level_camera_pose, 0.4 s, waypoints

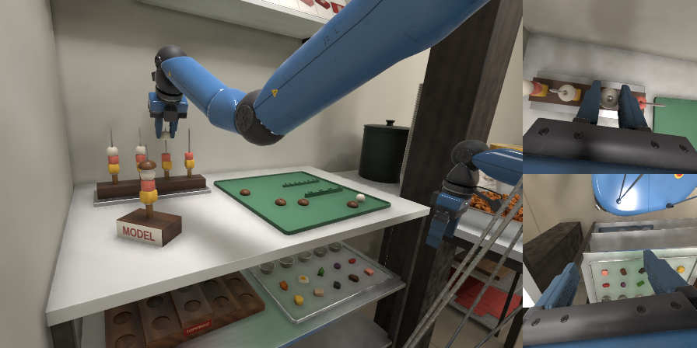R 497 312 637, -4 100 6, -78 0 -62, 94. L -279 102 791, -28 82 50, 87 0 49, 28. Camera 1129, 2 26 97, 100 -6 0
R624578409496600506422500438094 L430526448472582550587500549028

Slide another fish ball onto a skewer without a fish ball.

L430534448472582550587500549022
